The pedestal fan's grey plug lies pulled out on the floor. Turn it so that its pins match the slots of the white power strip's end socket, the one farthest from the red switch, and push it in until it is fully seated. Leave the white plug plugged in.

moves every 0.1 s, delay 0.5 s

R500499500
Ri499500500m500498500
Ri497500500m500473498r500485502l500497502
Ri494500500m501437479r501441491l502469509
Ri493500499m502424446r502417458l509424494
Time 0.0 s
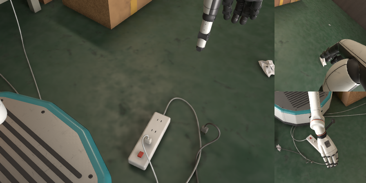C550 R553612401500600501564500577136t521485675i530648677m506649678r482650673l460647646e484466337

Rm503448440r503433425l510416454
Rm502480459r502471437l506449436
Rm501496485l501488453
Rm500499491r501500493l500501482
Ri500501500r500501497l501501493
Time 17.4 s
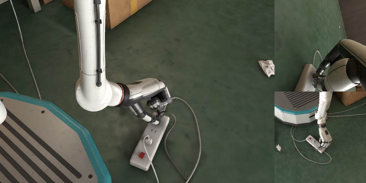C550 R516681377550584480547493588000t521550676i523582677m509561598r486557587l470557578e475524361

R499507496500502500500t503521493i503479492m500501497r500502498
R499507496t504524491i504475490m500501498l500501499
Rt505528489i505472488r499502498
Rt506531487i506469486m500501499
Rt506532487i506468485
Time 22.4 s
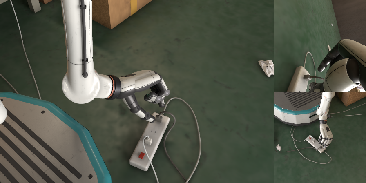C550 R513670377553582480553487584021t524536677i521594678m509561605r486557594l470556584e470518366

R498494501
hold
hold
hold
hold
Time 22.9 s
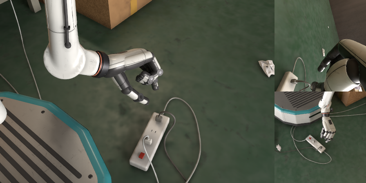C550 R508652379553582480553487584018t522538677i521594678m509561605r486557594l470556584e465499370

hold
hold
hold
hold
hold
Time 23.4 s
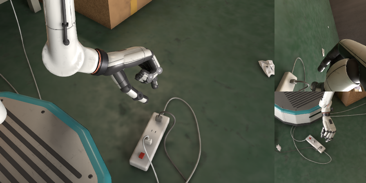C550 R507652379553582479553487584018t522538677i521594678m509561605r486557594l470556584e464498370

hold
hold
hold
hold
hold
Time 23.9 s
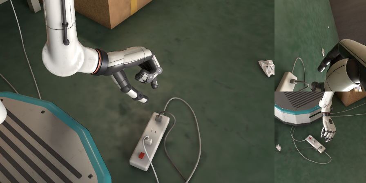C550 R507652379553582479553487584018t522538677i521594678m509561605r486557594l470556584e464498370

done
